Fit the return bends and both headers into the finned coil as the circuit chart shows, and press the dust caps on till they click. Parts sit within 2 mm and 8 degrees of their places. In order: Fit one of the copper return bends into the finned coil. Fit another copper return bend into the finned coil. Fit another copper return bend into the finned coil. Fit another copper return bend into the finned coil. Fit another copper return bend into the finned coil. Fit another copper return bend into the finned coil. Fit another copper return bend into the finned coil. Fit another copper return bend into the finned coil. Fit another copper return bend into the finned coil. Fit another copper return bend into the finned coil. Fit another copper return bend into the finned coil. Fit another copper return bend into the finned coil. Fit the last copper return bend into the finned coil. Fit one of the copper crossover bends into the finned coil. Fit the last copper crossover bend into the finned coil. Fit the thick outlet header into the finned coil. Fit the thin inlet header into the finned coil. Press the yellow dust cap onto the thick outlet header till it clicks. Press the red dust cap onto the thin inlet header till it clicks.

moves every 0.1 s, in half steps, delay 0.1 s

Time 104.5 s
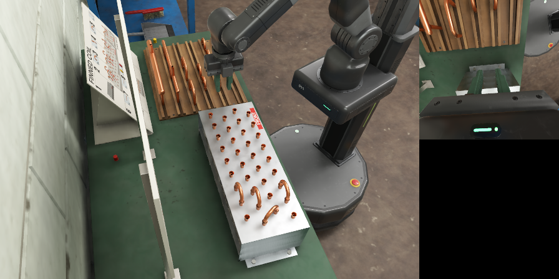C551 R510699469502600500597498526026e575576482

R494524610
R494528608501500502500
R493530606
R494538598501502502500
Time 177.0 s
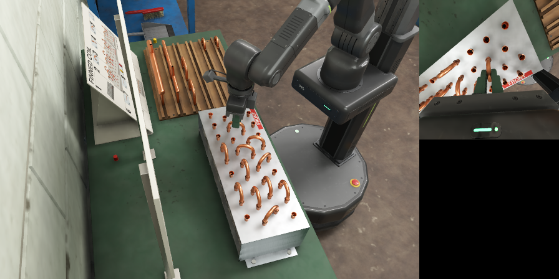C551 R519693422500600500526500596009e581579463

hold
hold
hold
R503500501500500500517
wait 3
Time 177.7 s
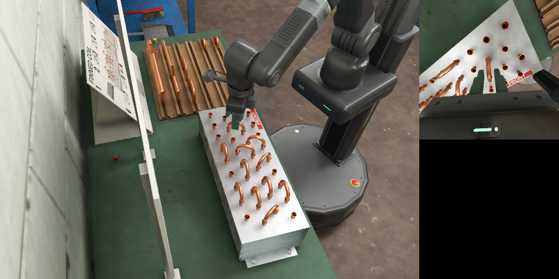C551 R519693422500600500526500596026e581579463

R501492502
R499478504
R498464513500502500500
R497458535500508500500
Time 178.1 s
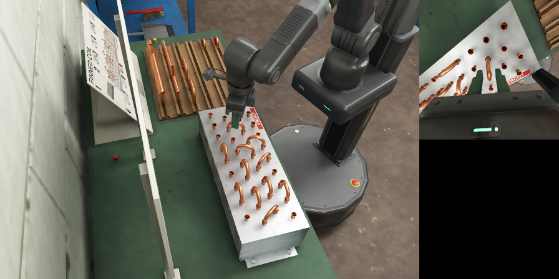C551 R519691422500600500527500596026e582579464

R493464560498514501500
R490482586497520499500
R489500601499522498500
R489508608502522499500
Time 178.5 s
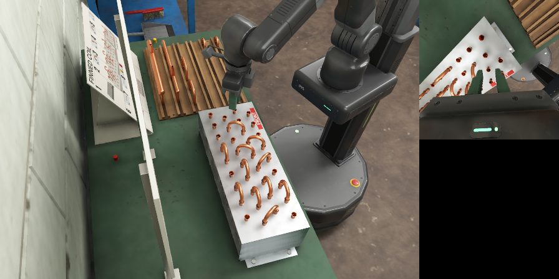C551 R517685439501600498540501592026e585574474

R492512609502522499500
R493514606502522499500
R493516606502522499500
R491516607500522500500
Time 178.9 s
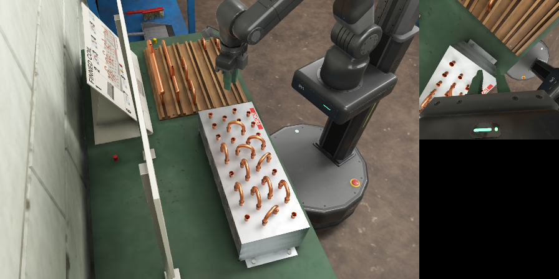C551 R515689462501600499554500584026e584572483

R491518607500524500500
R493518606502524499500
R493518606502522499500
R493518606502522499500
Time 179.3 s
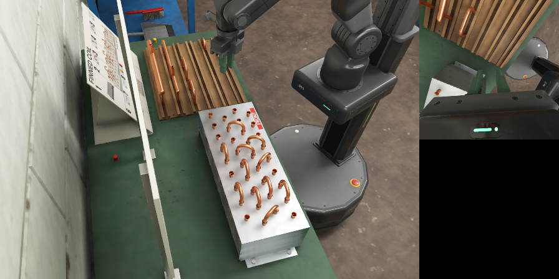C551 R513692483502600498566500575026e582572489

R492518605503522501500
R492518605503522501500
R492518605503522501500
R491516607502522499500
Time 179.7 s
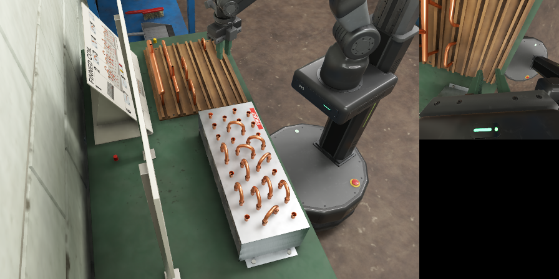C551 R511697508501600499579500561026e576573498

R491516607502522499500
R492518605503522501500
R494520604503522501500
R492522605503522501500
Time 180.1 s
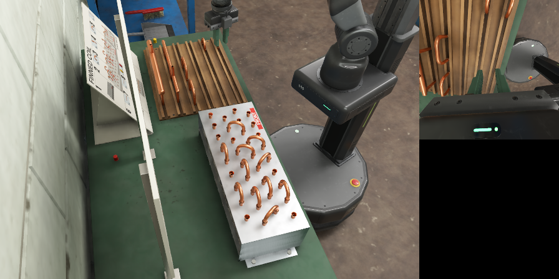C551 R510700528501600499587499549026e571576505

R492524605503522501500
R492524603503522501500
R492528598503522501500
R495538587503518501500
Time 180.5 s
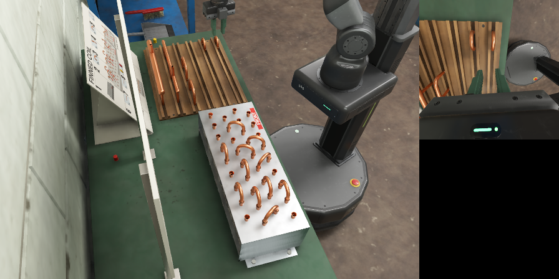C551 R508706551501600499594500534026e565580517

R496544567501514502500
R499542534501508502500
R501534510
R503518501
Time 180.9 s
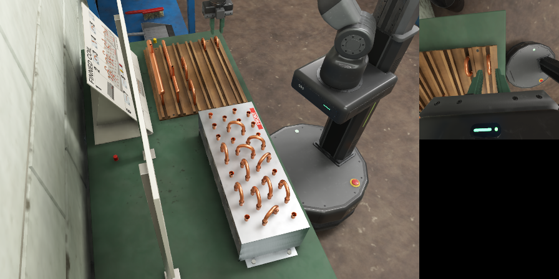C551 R507716563500600500597500526026e557588526

hold
hold
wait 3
R501498497
R501498496
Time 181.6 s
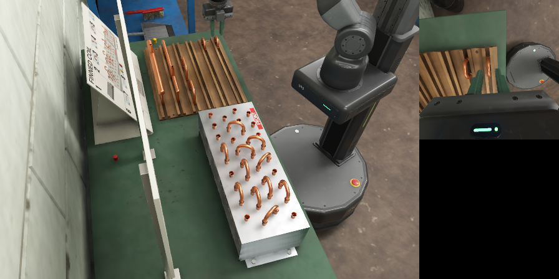C551 R507716563500600500597500526026e556588526

hold
hold
hold
R502510499
R502520499500502500500
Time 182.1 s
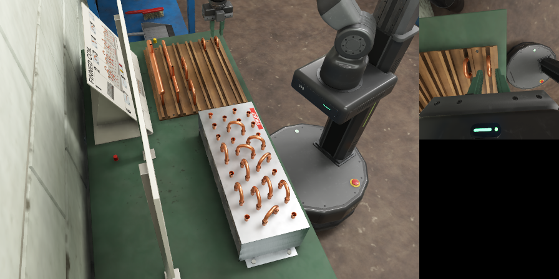C551 R507716563500600500597500526026e556588526

R500524500
R500522500500500500474
R502516499
hold
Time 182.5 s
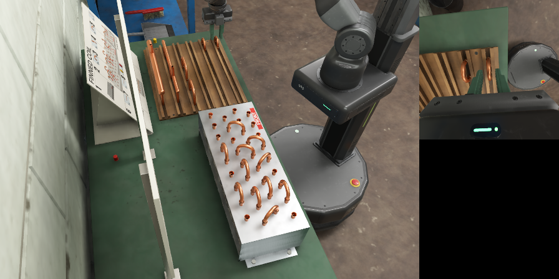C551 R507721563500600500597500525026e553590527

R502502499
hold
hold
hold
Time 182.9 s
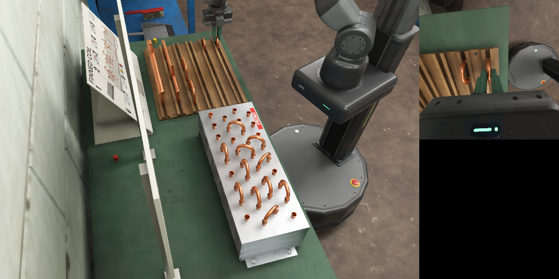C551 R507722563500600500597500525009e553591528

hold
R501482497
R502460495
R507442476
R511438452
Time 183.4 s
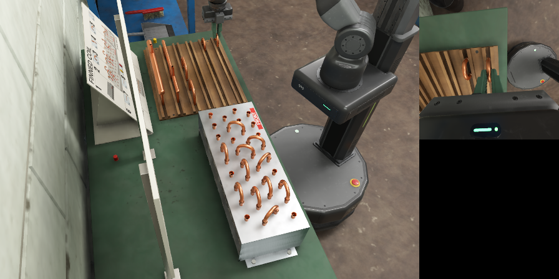C551 R507717562500600500597500525009e555589527

R513446423501500497500
R519458404
R521464397499500498500
R522466395
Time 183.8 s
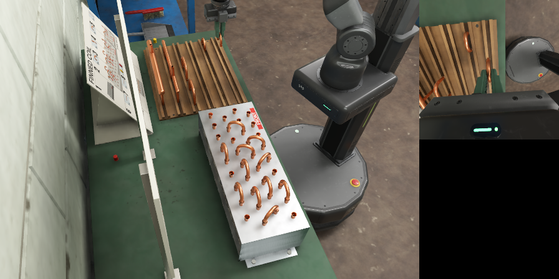C551 R510705542501600501597499525009e566579513

R522470395
R521472393
R521474393499500498500
R521474393
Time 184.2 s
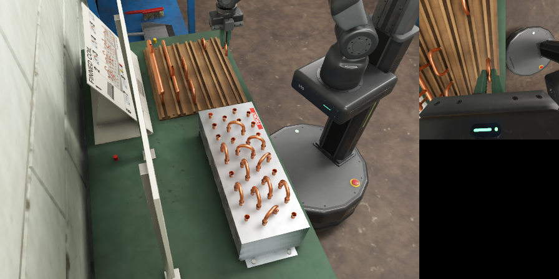C551 R515699519502600501597498525009e576574502

R521474393
R521474393
R521474393
R521474393
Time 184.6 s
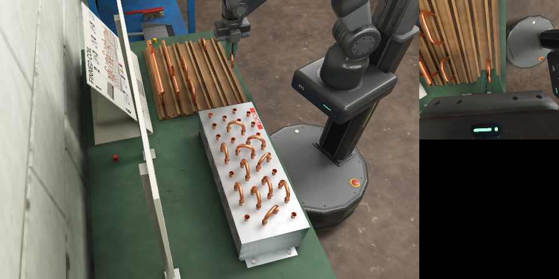C551 R519694496502600501597498525009e584571494

R521474393
R521474393
R521474393
R521474393
